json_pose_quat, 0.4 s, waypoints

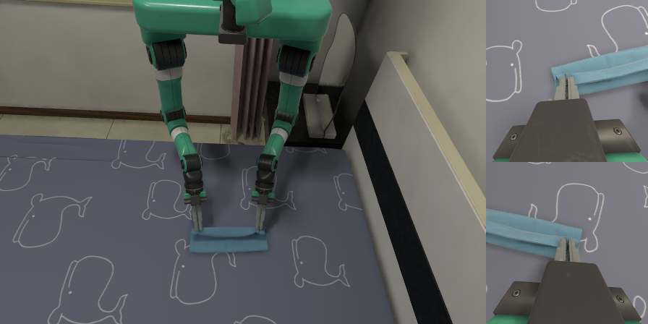R 315 -103 281, 63 12 -77, 18 -98 0, 4. L 304 125 280, 64 -6 -77, -10 -100 0, 3. Base. Camera 849 1 1321, -63 5 -77, 0 100 6
{"right": {"position": [0.315, -0.103, 0.281], "rotation": [0.031, -0.937, -0.086, -0.338], "gripper": 0.004}, "left": {"position": [0.304, 0.125, 0.280], "rotation": [0.018, 0.939, -0.046, 0.340], "gripper": 0.003}, "base": [0.000, 0.000, 0.000]}

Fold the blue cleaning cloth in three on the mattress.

{"right": {"position": [0.353, -0.100, 0.254], "rotation": [0.022, -0.944, -0.058, -0.324], "gripper": 0.025}, "left": {"position": [0.341, 0.128, 0.256], "rotation": [0.005, 0.946, -0.014, 0.325], "gripper": 0.025}}
